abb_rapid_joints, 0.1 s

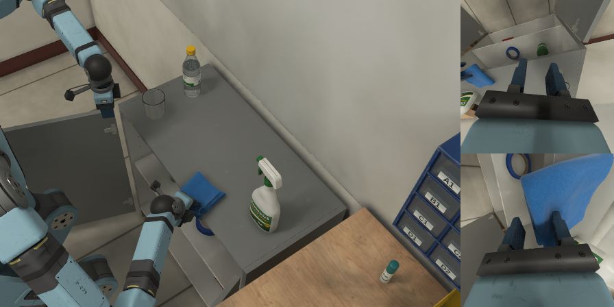R joints 14 47 -47 111 -160 54 -52, 513 -277 806, 57 17 -81, 77 23 59, 50. L joints 80 31 -99 117 75 -81 63, 446 89 977, 0 -1 -100, 42 91 -1, 36. Torso joints 368. Camera 109 -990 2178, 37 48 -80, 82 -57 4
T_ROB_R: MoveAbsJ [13.6,47.4,-46.7,110.9,-159.8,53.8,-51.6], vmax, fine, tool0;
T_ROB_R: g_MoveTo 50.4;
T_ROB_L: MoveAbsJ [79.7,30.9,-99.1,117.2,75.4,-81.0,63.1], vmax, fine, tool0;
T_ROB_L: g_MoveTo 35.7;
Set_torso [368.1];

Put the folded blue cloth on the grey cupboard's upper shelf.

T_ROB_R: MoveAbsJ [14.5,47.1,-46.9,110.6,-159.3,54.6,-52.1], vmax, fine, tool0;
T_ROB_R: g_MoveTo 25.4;
